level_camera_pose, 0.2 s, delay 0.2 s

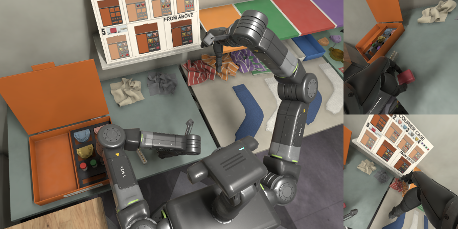R 175 596 590, 0 100 0, -34 0 94, 96, tips 15 -12 123, 21 106 124, 4 106 125, -13 107 122, -28 104 102. L 49 1050 432, 7 99 13, 99 -5 -16, 17, tips 15 -24 124, 16 -69 125, 7 -44 64, -10 -41 57, -21 -41 52. Base. Camera 1901, 6 86 51, 100 -7 0
R544649398500600500466500594096t500500500i500500500m500500500r500500500l500500500 L512763358507599513599495484017t500500500i500500500m500500500r500500500l500500500 B500500500

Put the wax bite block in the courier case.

R544649397 L501754354513599507592491462002t502475492i503525491m500499499r499499499
